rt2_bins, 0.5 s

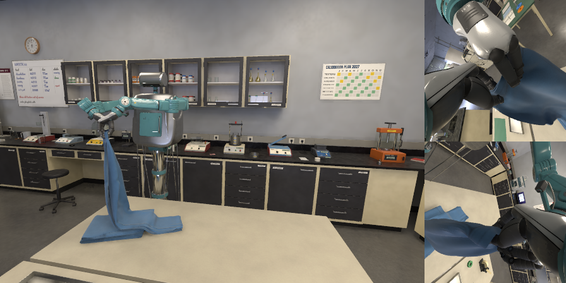R 546 -30 595, 34 25 -91, -52 85 4, 1, tips 15 36 125, 22 52 126, 5 54 127. L 596 3 599, 24 10 -96, -52 85 -4, 2, tips 14 -33 124, 23 -49 125, 8 -51 127. Base. Camera 1535 862 778, -96 -23 -18, -24 97 1

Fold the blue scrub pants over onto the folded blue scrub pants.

0 136 108 107 128 128 128 255 128 128 128 128 128 128 128 128 128 136 108 107 128 128 128 255 128 128 128 128 128 128 128 128 128 128 128 128
